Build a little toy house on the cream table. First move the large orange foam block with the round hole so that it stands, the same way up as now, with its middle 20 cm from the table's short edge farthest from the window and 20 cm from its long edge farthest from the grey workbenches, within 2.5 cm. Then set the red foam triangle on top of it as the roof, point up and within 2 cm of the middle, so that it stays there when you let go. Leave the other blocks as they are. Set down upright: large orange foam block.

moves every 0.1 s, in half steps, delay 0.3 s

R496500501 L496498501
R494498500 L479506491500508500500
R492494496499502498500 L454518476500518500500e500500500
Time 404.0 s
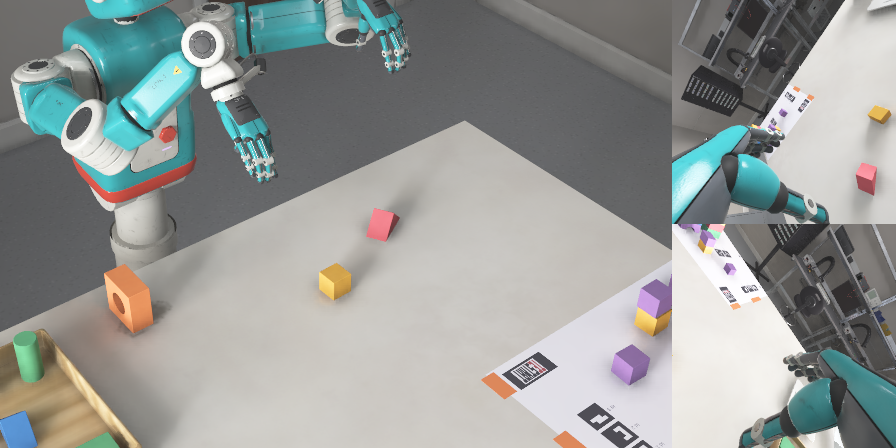C539 R476715552500600500562500422063t510492581i514569582m503570583r492570580l481569568e423713563 L517710611500600500438500578063t510508581i514431582m503430583r492430580l481431568e506716657

R489490493497502497500e493490498 L428530458499530498500e500496503
R488488495497502497500e490486498 L407538448500540500500e501498489
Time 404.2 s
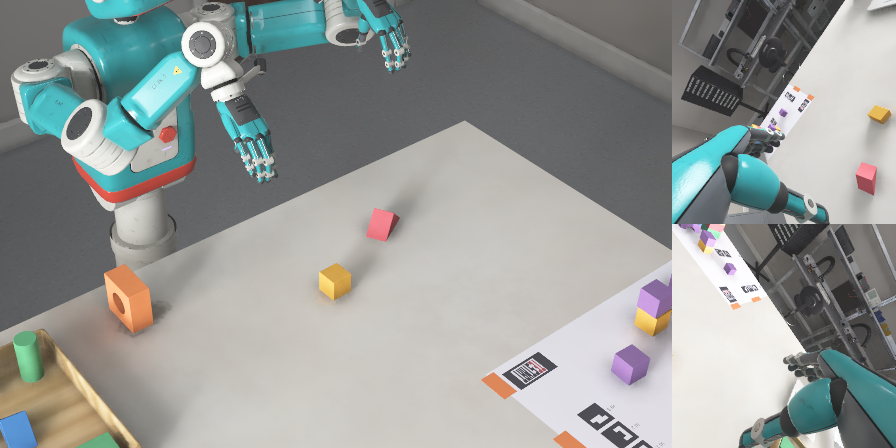C539 R476715552500600500562500422063t510492581i514569582m503570583r492570580l481569568e423713563 L516710610500600500440500580063t510508581i514431582m503430583r492430580l481431568e507716656

R488488495497504497500e490486498 L395544440500546500500e501506467
R488486492497504497500e492486499 L392546437500548500500e502512446
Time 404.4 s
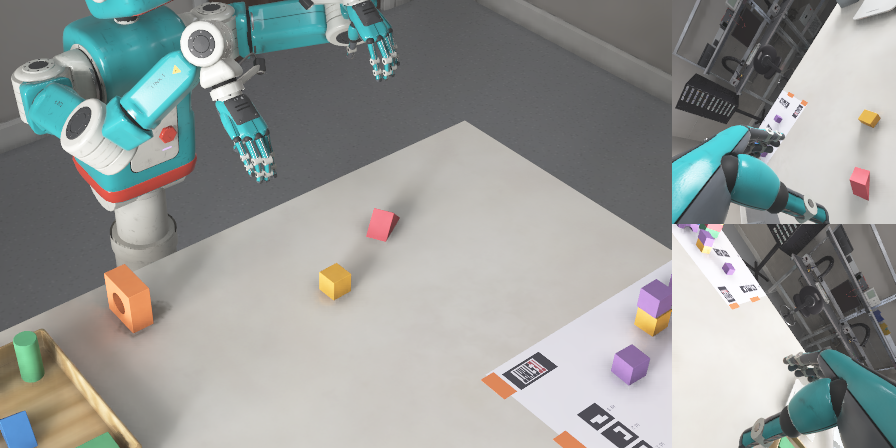C539 R475714551501600499561499421063t510492581i514569582m503570583r492570580l481569568e422712562 L510713606500600500448500585063t510508581i514431582m503430583r492430580l481431568e506716657

R487486490497504497500e492488499 L392546437498550501500e500516435
R487484490497504497500e492488499 L391546435498550501500e488518427
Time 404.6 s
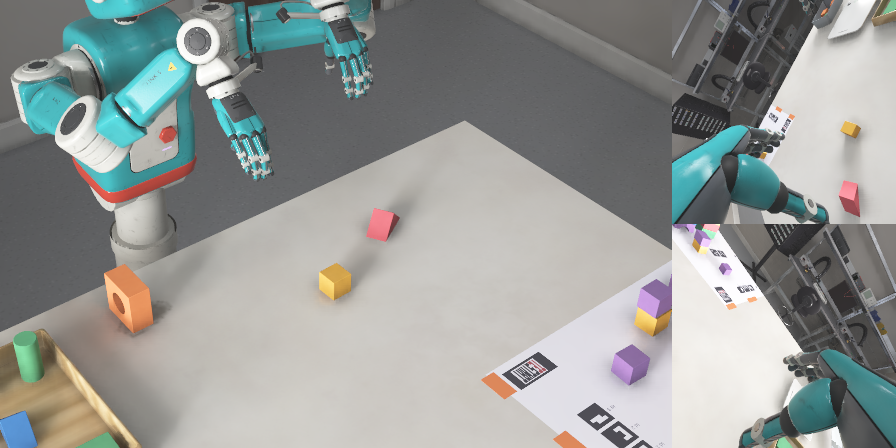C539 R474713550502600498560498420063t510492581i514569582m503570583r492570580l481569568e421711562 L499718599501600500463500593063t510508581i514431582m503430583r492430580l481431568e507716654

R485484492497504497500e489486499 L389546436500548500500
R484482493496504495500e487486497 L389544436500548500500
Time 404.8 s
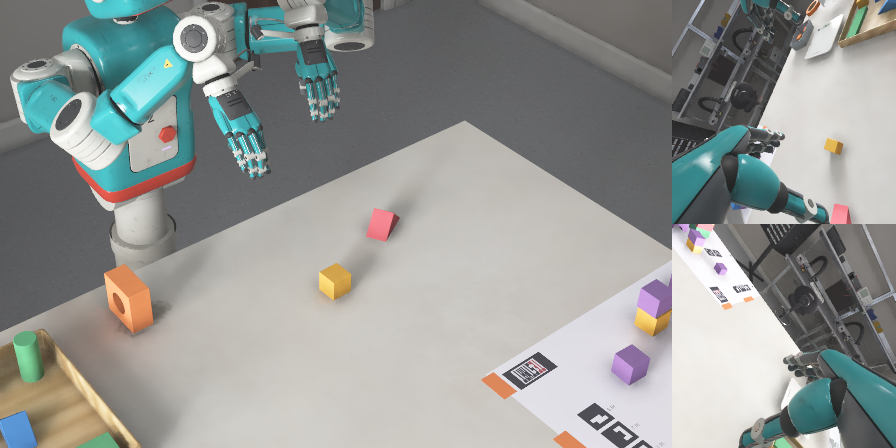C539 R473712549503600497559496419063t510492581i514569582m503570583r492570580l481569568e419709562 L488723592501600500480500598063t510508581i514431582m503430583r492430580l481431568e506717648

R482482491496506495500e487490497 L391544435498548501500
R485484492497506497500e490486501 L392546437498548501500
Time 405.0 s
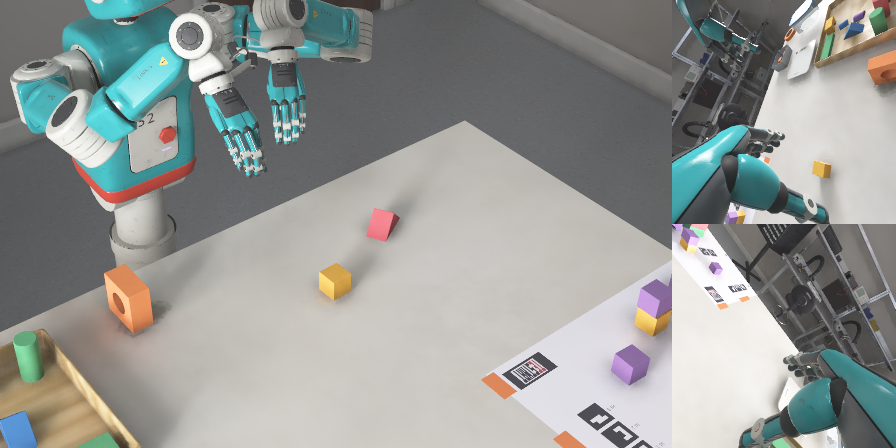C539 R472710548503600496558495419063t510492581i514569582m503570583r492570580l481569568e418708561 L477728585501600500497500600063t510508581i514431582m503430583r492430580l481431568e505719639

R486484493497504497500 L392546437500548500500
R485482494496504495500 L394544435500548500500
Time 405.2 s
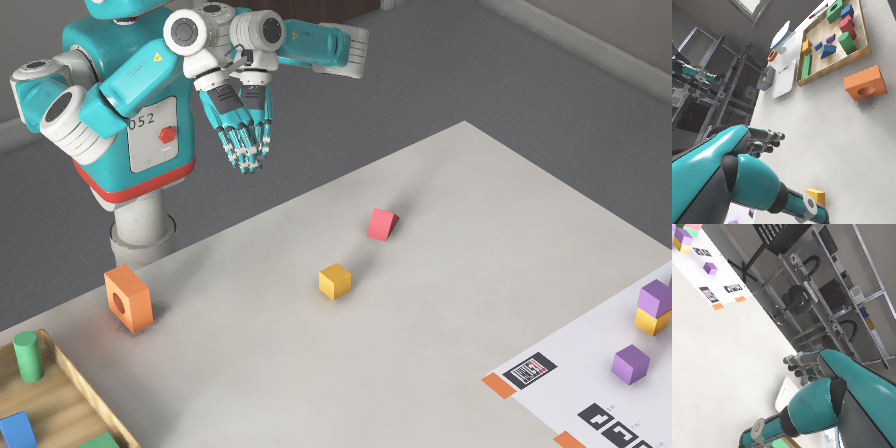C539 R471708547505600495556493418063t510492581i514569582m503570583r492570580l481569568e416707561 L466733578500600500515500599063t510508581i514431582m503430583r492430580l481431568e501721630

R485484494496504495500 L394548435498548501500
R486486496497504497500 L396554438498548501500
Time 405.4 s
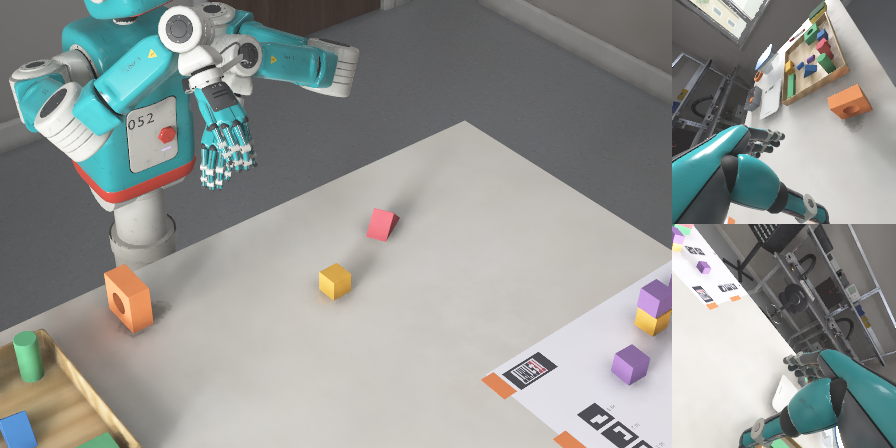C539 R470707546506600494555492417063t510492581i514569582m503570583r492570580l481569568e415705561 L455738572500600501532499595063t510508581i514431582m503430583r492430580l481431568e496723621

R488488495497504497500 L405562446498548501500e425522448
R489488496 L420572457498544501500e437508462
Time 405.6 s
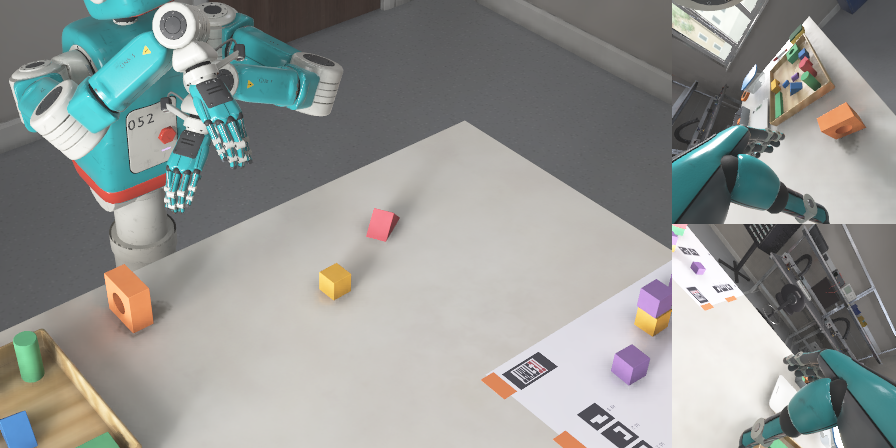C539 R468705545508599492553489416063t510492581i514569582m503570583r492570580l481569568e414704561 L444743564500600501548499588063t510508581i514431582m503430583r492430580l481431568e489726614

R490488498497502497500e493492501 L448572473497536500500e455508478
R493490501e491490502 L477564488497528500500e474514491
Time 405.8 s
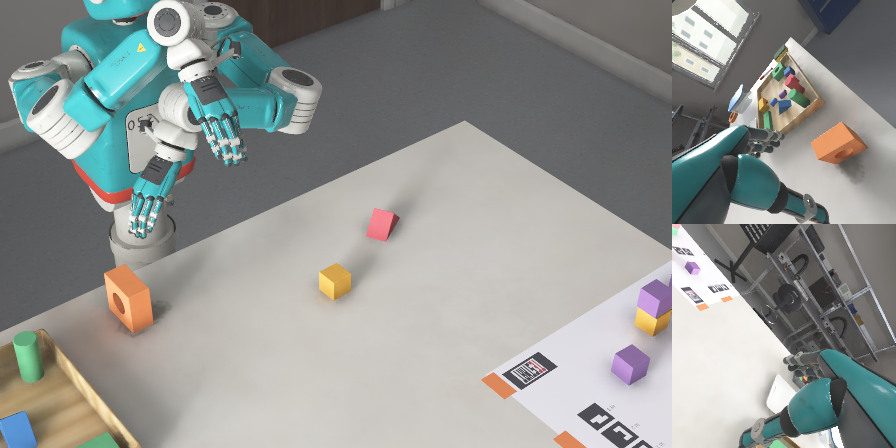C539 R467704544509599491552488415063t510492581i514569582m503570583r492570580l481569568e413704561 L433749558500600501563499578063t510508581i514431582m503430583r492430580l481431568e481728608

R497494503499502498500e496492501 L494542500498518501500e490512498
L500518503
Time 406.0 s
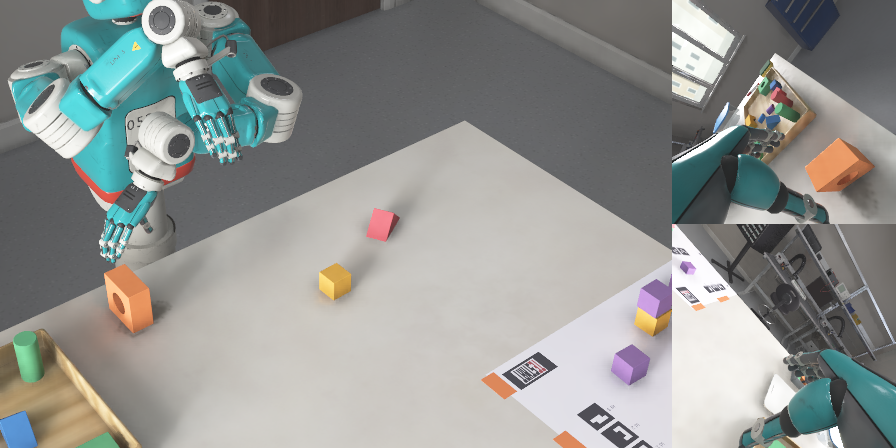C539 R466702543510599491551487415063t510492581i514569582m503570583r492570580l481569568e412703561 L427757555500600501573499569063t510508581i514431582m503430583r492430580l481431568e476729605

R498498504
hold
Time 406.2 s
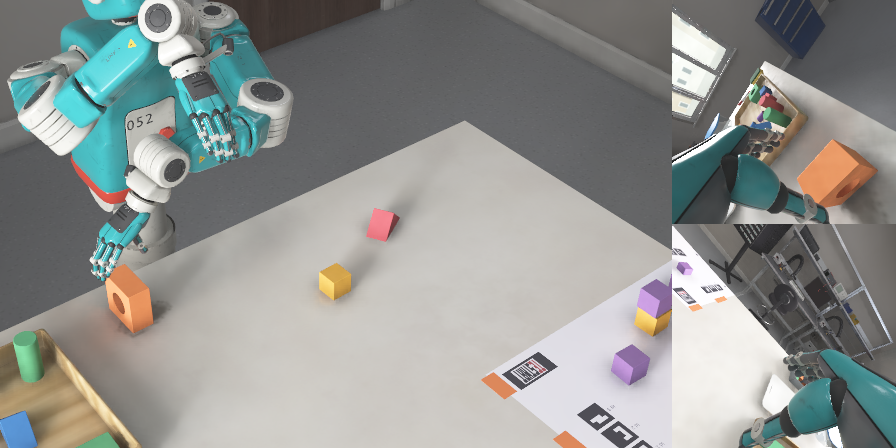C539 R466702543510599490550487415063t510492581i514569582m503570583r492570580l481569568e411702561 L426762554500600500578500563063t510508581i514431582m503430583r492430580l481431568e475730605

hold
L501498504
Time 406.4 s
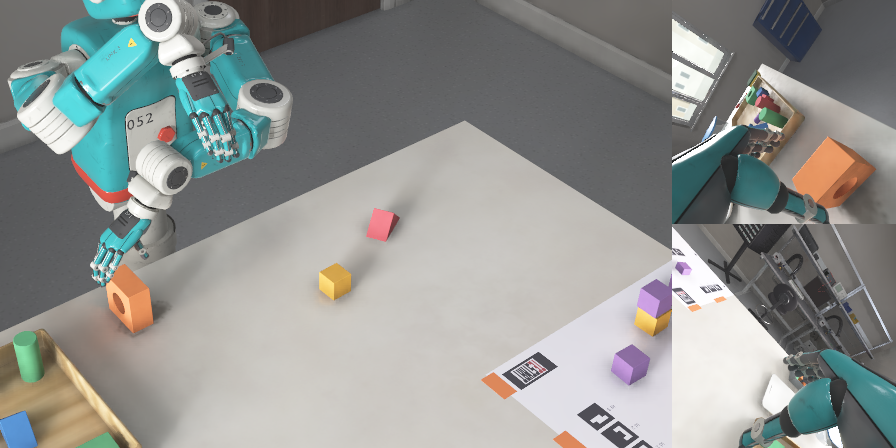C539 R466702543510599490550487415063t510492581i514569582m503570583r492570580l481569568e411702560 L427763554500600500578500563063t510508581i514431582m503430583r492430580l481431568e475730605

hold
R501500507
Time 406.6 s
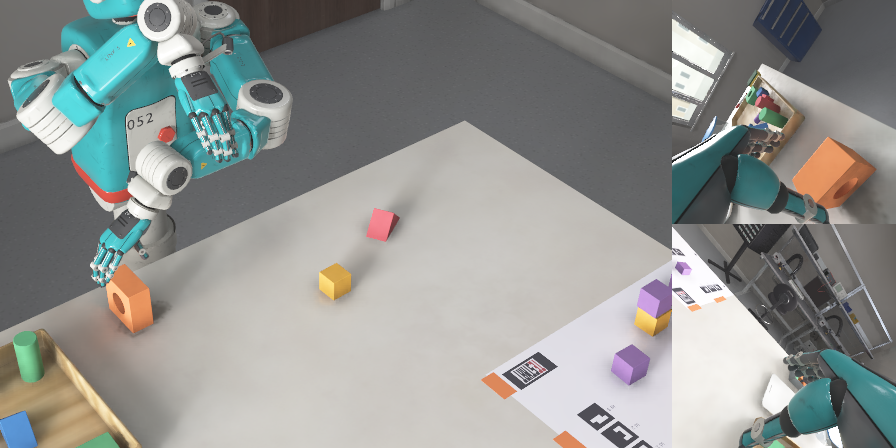C539 R465702543510599490550486415063t510492581i514569582m503570583r492570580l481569568e411702560 L426763554500600500578500563063t510508581i514431582m503430583r492430580l481431568e475730605

hold
R501498507
R500498506
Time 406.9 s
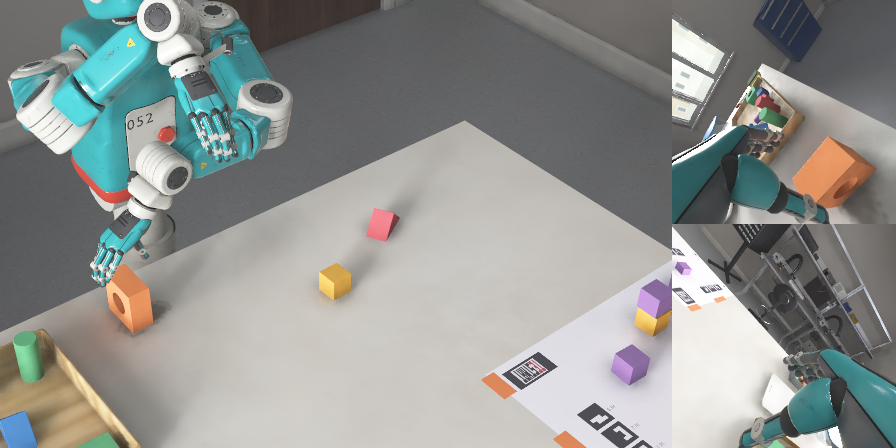C539 R466702543510599490550486415063t510492581i514569582m503570583r492570580l481569568e411702560 L427763554500600500578500563063t510508581i514431582m503430583r492430580l481431568e475730605

hold
L500502506
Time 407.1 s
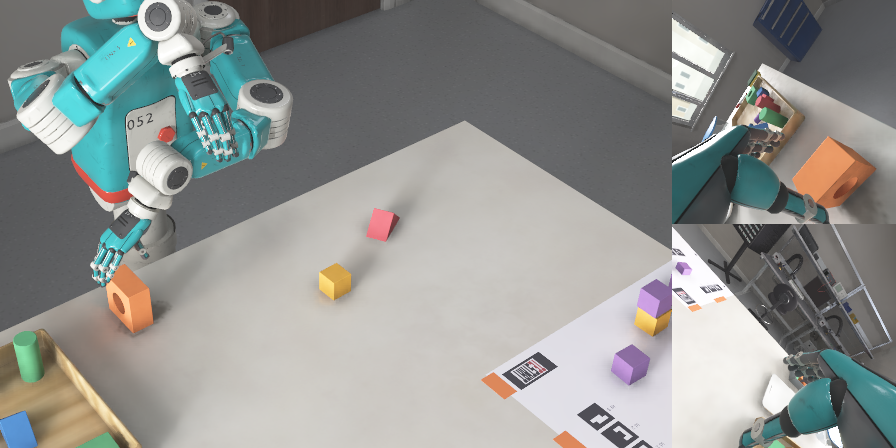C539 R466702543510599490550487415063t510492581i514569582m503570583r492570580l481569568e411702561 L427763554500600500578500563063t510508581i514431582m503430583r492430580l481431568e475730605

L500518506
L499534508499498498500
L499538508
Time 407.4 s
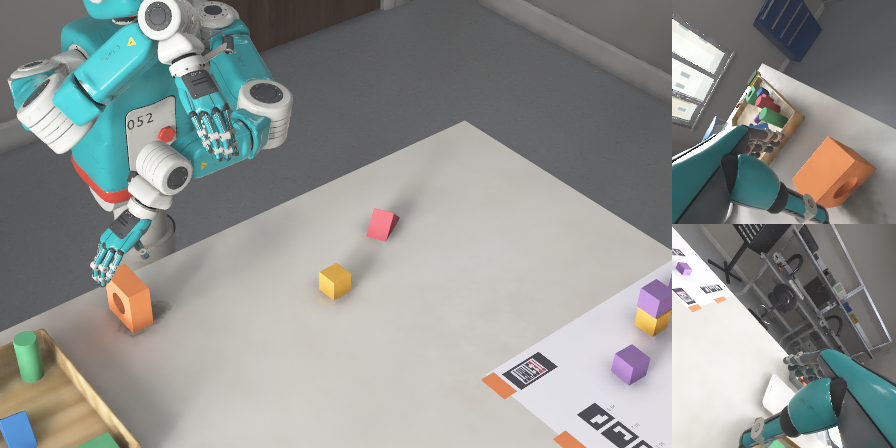C539 R466702543510599490550487415063t510492581i514569582m503570583r492570580l481569568e411702561 L427763554500600500578500563063t510508581i514431582m503430583r492430580l481431568e475730605

L498534507
L500526506
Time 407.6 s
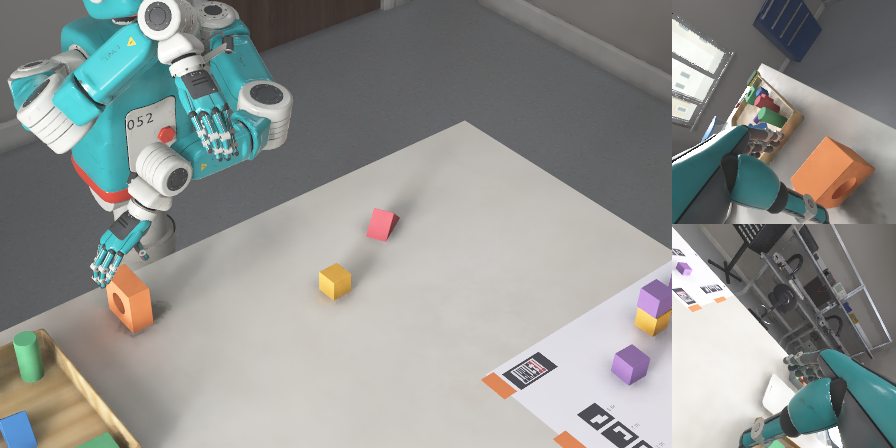C539 R466702543510599490550487415063t510492581i514569582m503570583r492570580l481569568e411702561 L426765554500600500578500563063t510508581i514431582m503430583r492430580l481431568e475732605

L501516504
L501508504
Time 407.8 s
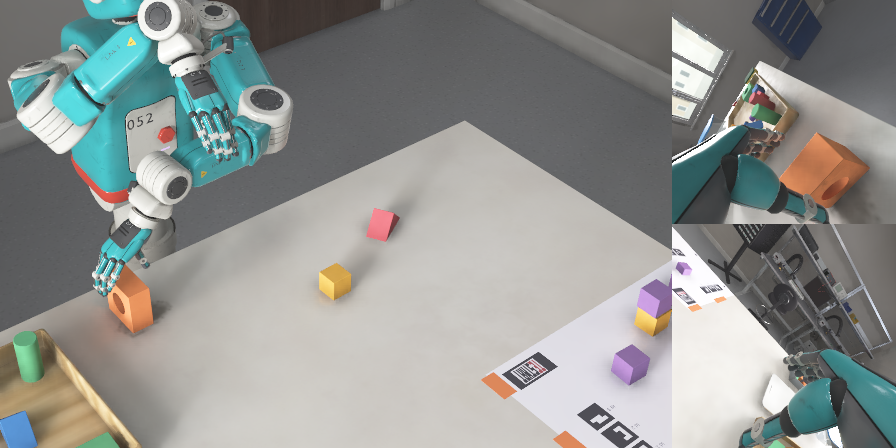C539 R466702543510599490550487415063t510492581i514569582m503570583r492570580l481569568e411702561 L426769554500600500577500563063t510508581i514431582m503430583r492430580l481431568e475734605

hold
hold
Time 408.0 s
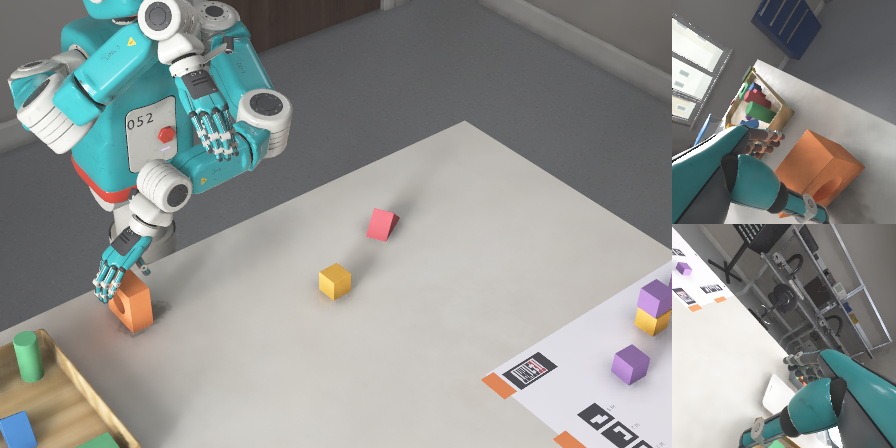C539 R466702543510599490550487415063t510492581i514569582m503570583r492570580l481569568e411702561 L426772555500600500577500563063t510508581i514431582m503430583r492430580l481431568e475735606

hold
hold
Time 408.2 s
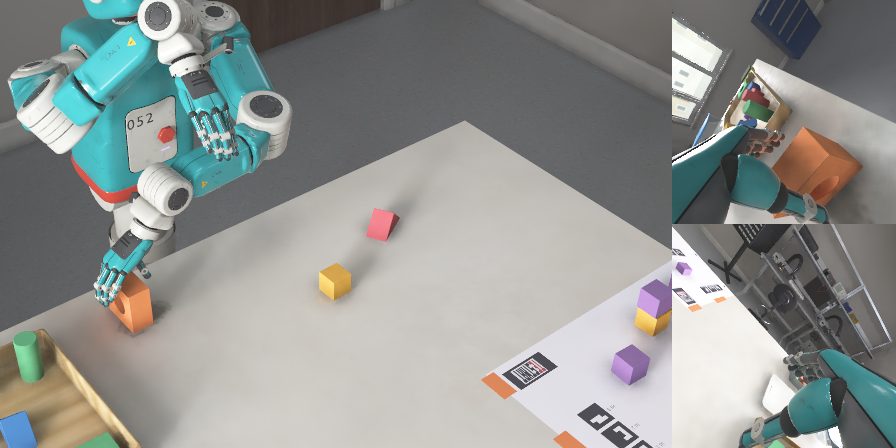C539 R466702543510599490550487415063t510492581i514569582m503570583r492570580l481569568e411702561 L426773555500600500577500563063t510508581i514431582m503430583r492430580l481431568e475736606

hold
L501496507
L499496508
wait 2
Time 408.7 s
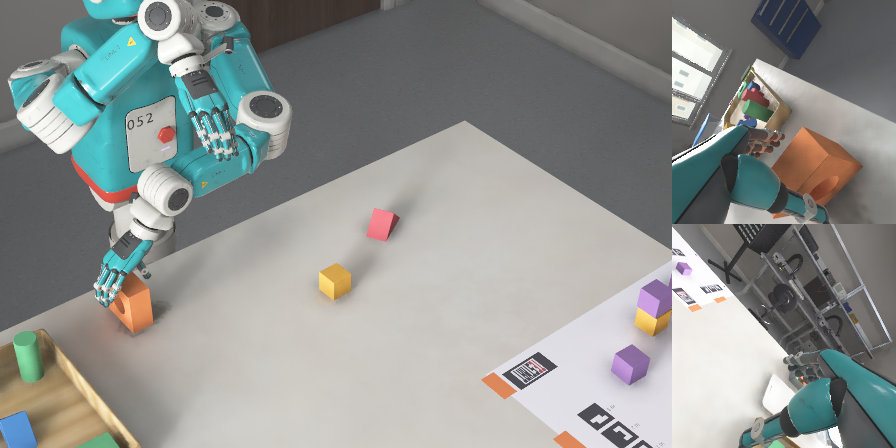C539 R466702543510599490550487415063t510492581i514569582m503570583r492570580l481569568e411702561 L426773555500600500577500563063t510508581i514431582m503430583r492430580l481431568e475736606

Lt500497501i500503501m500504500r500504500l500502501
Lt500488501i500512501m500512500r500512500l500509504
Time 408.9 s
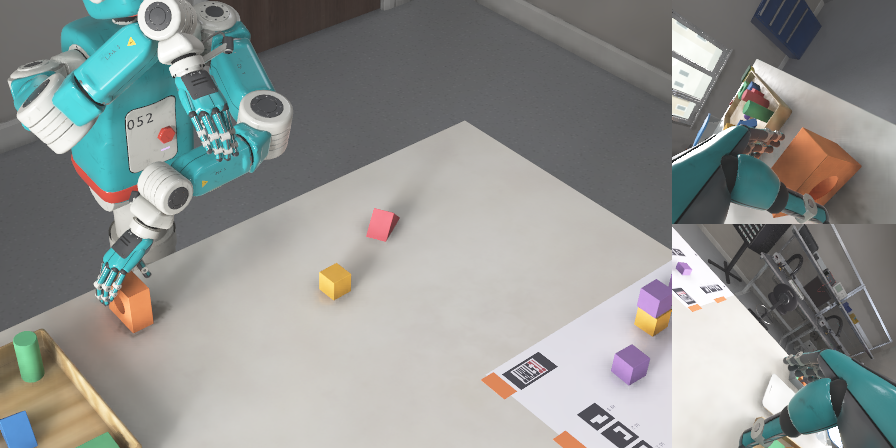C539 R466702543510599490550487415063t510492581i514569582m503570583r492570580l481569568e411702561 L426772555500600500577500563063t510508581i514431582m503430583r492430580l481431568e475735606

Lm500512500r500512500
Lt500489500i500510500m500512500r500512500l500507503
Lt500491499i500508499m500512500r500512500l500509501
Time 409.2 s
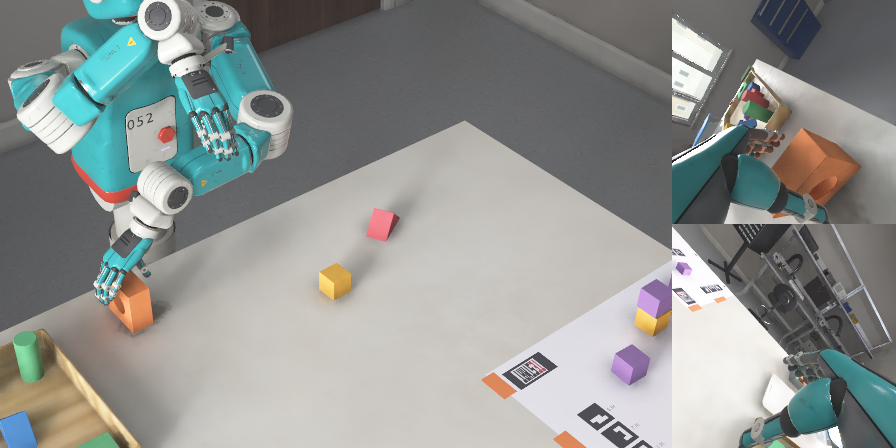C539 R466702543510599490550487415063t510492581i514569582m503570583r492570580l481569568e411702561 L426773555500600500577500563063t510506582i514432583m503432583r492432580l481433568e475735606

Lt500490500i500510500m500510500r500510500
Lt500495500i500504500m500505500r500505500
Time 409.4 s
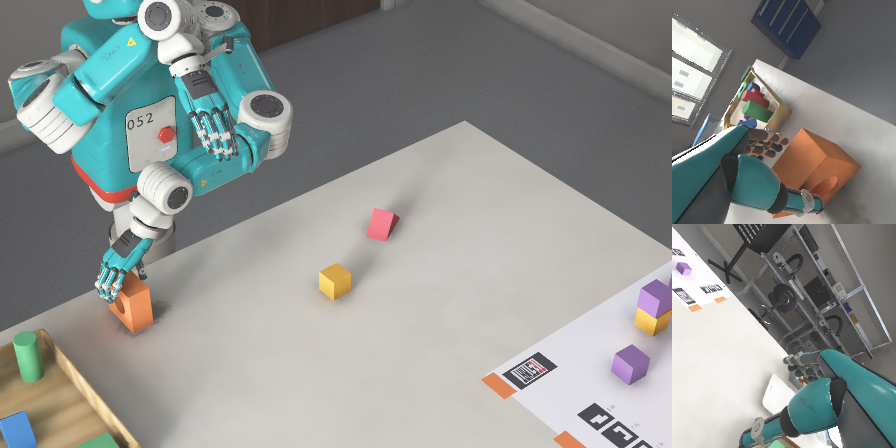C539 R466702543510599490550487415063t510492581i514569582m503570583r492570580l481569568e411702561 L426773555500600500577500563045t510497583i514442583m503441583r492441580l481439571e475735606

Lt500501500i500505500m500500499r500500499l500505500
Lt500492499i500503499m500502499r500501500l500507500
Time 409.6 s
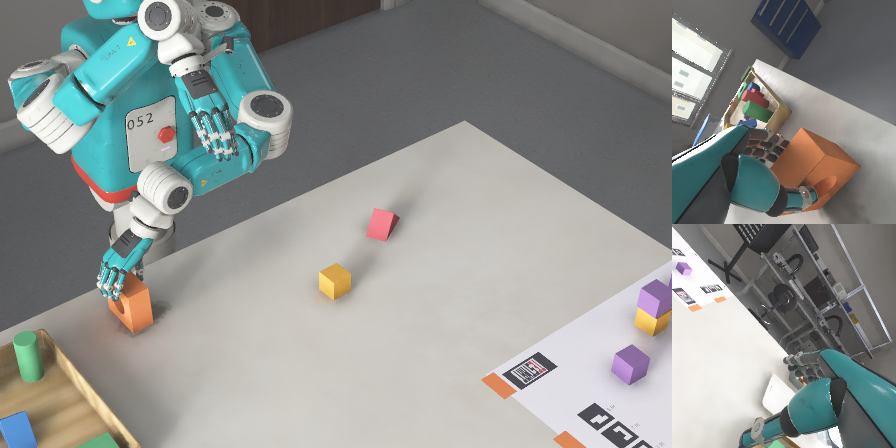C539 R466702543510599490550487415063t510492581i514569582m503570583r492570580l481569568e411702561 L426773555500600500577500563035t510492582i514447583m503448583r492448580l481445572e475735606

Lt500483497i500507499m500504499
L501498504t501475494i500509498m500506499r500503500
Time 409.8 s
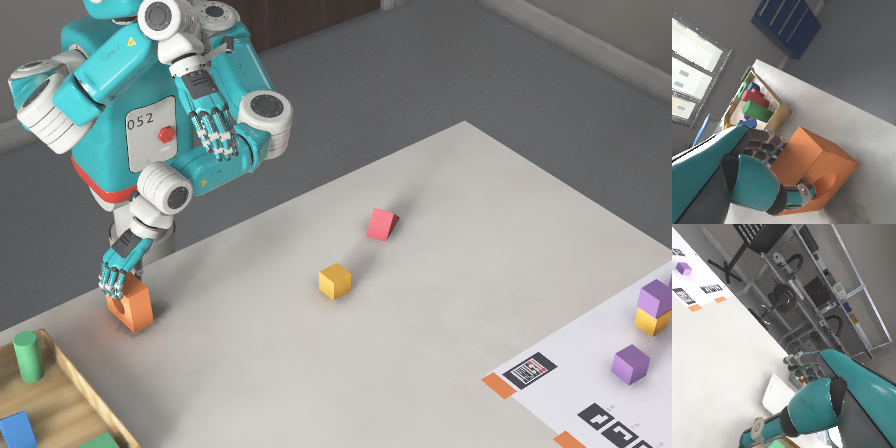C539 R466702543510599490550487415063t510492581i514569582m503570583r492570580l481569568e411702561 L426772555500600500577500563033t510492583i514449583m503450583r492450581l481447572e475735606

L506480508t501477494i500510498r500503499l501501500
L516458513500498500500t500477494i500513497m500508498r500504499l501502500
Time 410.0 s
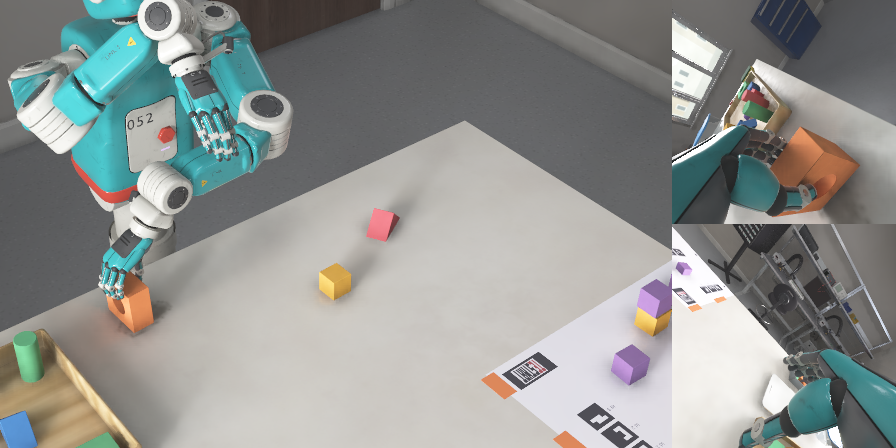C539 R466702543510599490550487415063t510492581i514569582m503570583r492570580l481569568e411702561 L426773555500600500577500563032t511492582i514450583m503450582r492450580l481452572e475735606

L542456525500492500500
L573466541500486500500
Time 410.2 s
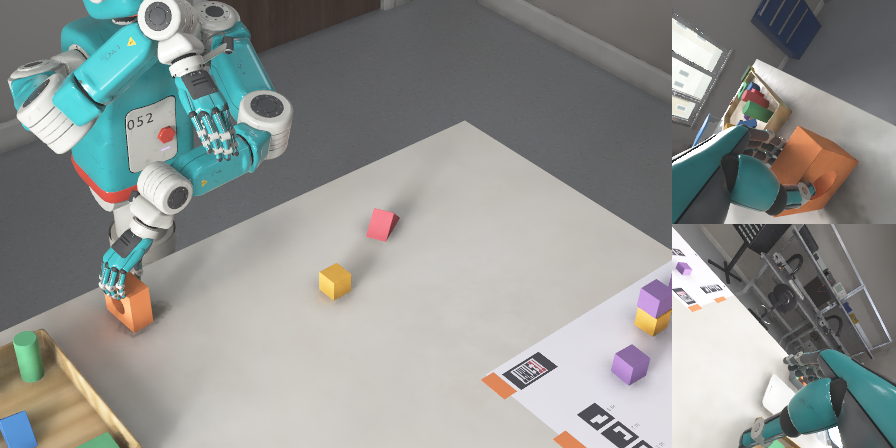C539 R466702543510599490550487415063t510492581i514569582m503570583r492570580l481569568e411702561 L426772555500600500577500563030t511490582i514450583m502450583r492451580l481452572e476735606

L589480550500476500500i499512497
L592488551500468500500e575486565
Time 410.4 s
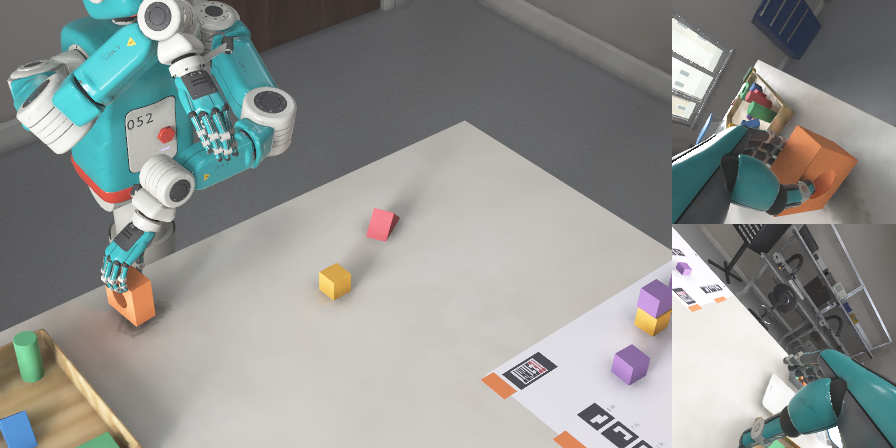C539 R465702543510599490550487415063t510492581i514569582m503570583r492570580l481569568e411702561 L429767556500600500577500564030t511490582i514450583m502451583r491451580l481452572e480732608

L592494551500462500500e566486570
L594494549500458500500e558496579
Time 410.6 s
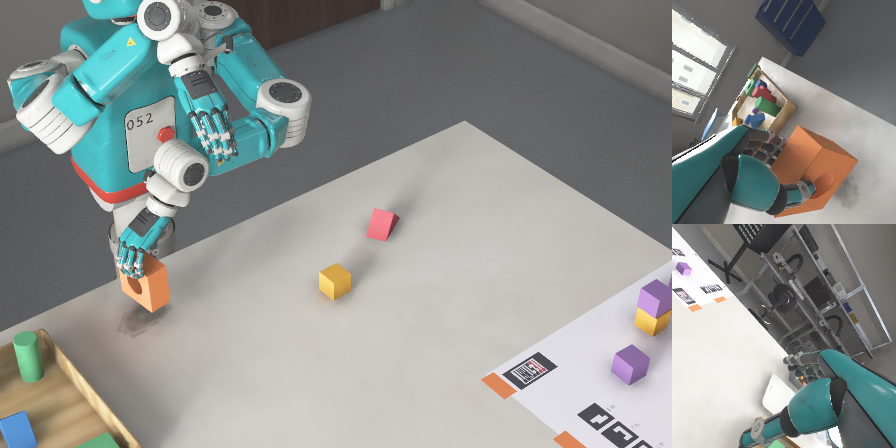C539 R466702543510599490550487415063t510492581i514569582m503570583r492570580l481569568e411702561 L437764561500600500572500569030t511490582i514450583m502451583r491451580l481453572e488732614

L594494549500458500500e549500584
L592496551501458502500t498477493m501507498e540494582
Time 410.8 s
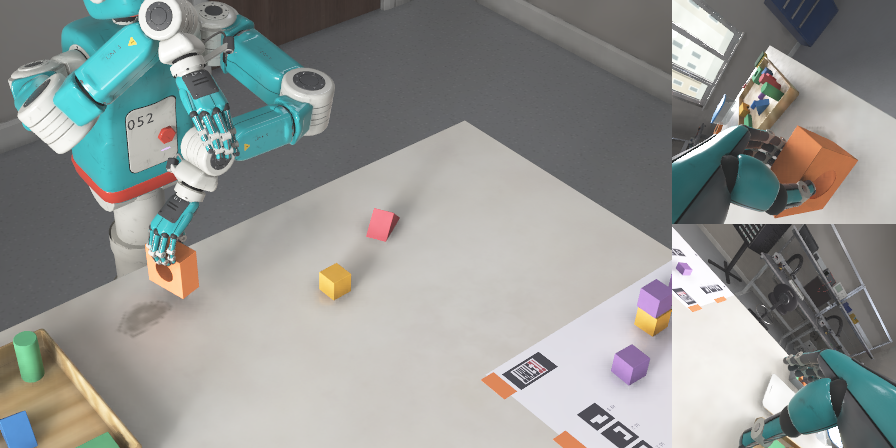C539 R466702543510599490550487415063t510492581i514569582m503570583r492570580l481569568e411702561 L447763566500600499563500578030t511490582i513450583m502451583r491452580l481453572e496730622

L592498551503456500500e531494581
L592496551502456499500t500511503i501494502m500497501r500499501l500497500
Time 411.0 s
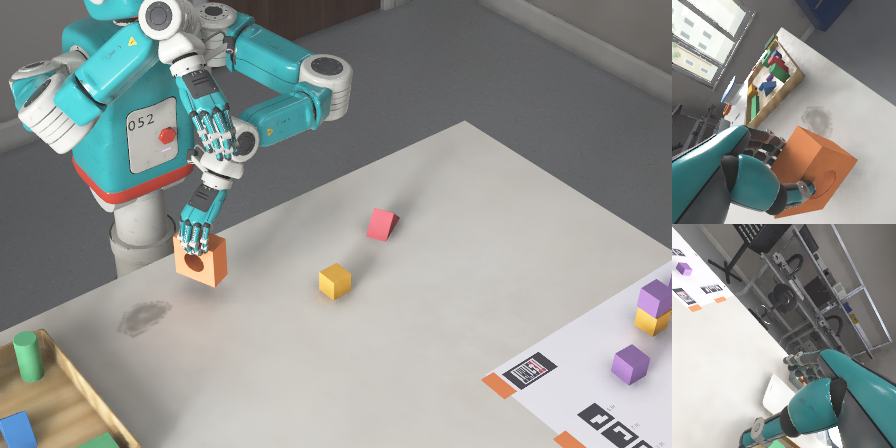C539 R466701543510599490550486415063t510492581i514569582m503570583r492570580l481569568e411702560 L458763571500600499550501587030t511490582i513450583m502451583r491452580l481453572e501730631

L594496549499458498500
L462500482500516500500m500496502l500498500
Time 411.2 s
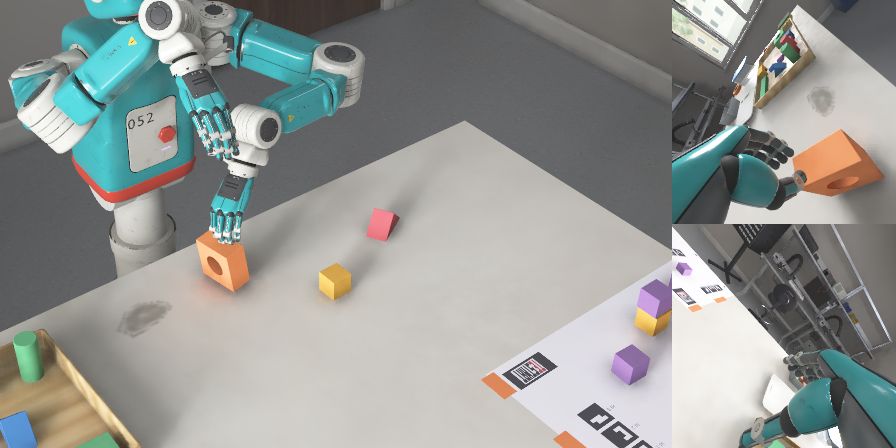C539 R466702543510599490550486415063t510492581i514569582m503570583r492570580l481569568e411702561 L468763577499600500536500593002t510471578i513461580m503457581r492454580l482454572e505729640

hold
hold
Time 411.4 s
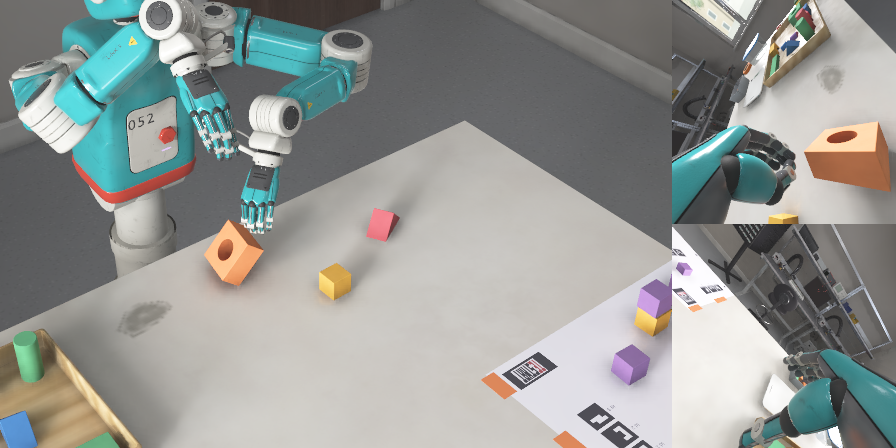C539 R466701543510599490550487415063t510492581i514569582m503570583r492570580l481569568e411702561 L478762582500600500520500598009t510475579i514458582m503456581r491453580l482453572e507729649

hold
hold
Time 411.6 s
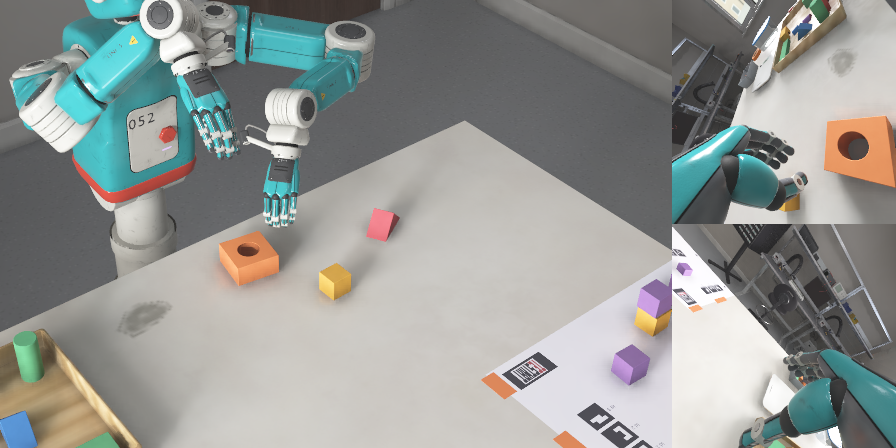C539 R466701544510599490550486415063t510492581i514569582m503570583r492570580l481569568e411702561 L472762579499600500529500596021t510484582i514454583m503453583r491453581l482452572e505730640

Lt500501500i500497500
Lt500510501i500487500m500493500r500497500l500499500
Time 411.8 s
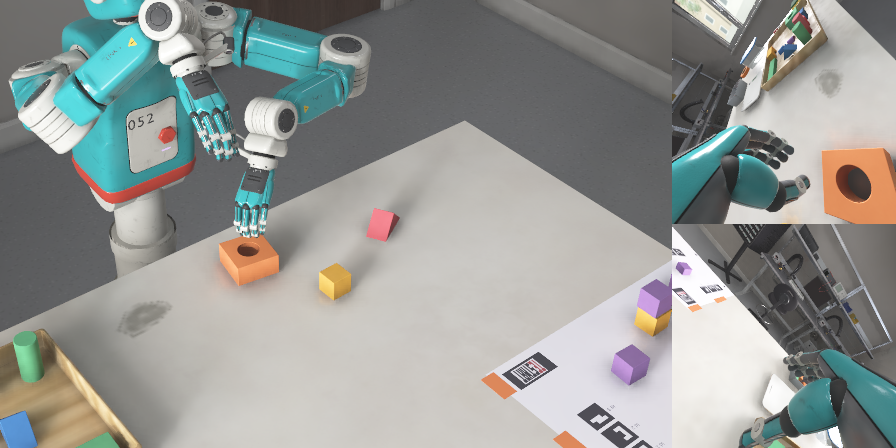C539 R466702543510599490550487415063t510492581i514569582m503570583r492570580l481569568e411702561 L471763578500600500530500595022t510485582i514453583m503453583r491453581l482452572e505730640

Lt499522499i500476497m500483499r500489500l499493499
Lt500534491i500467490m500467492r500474496l499484497
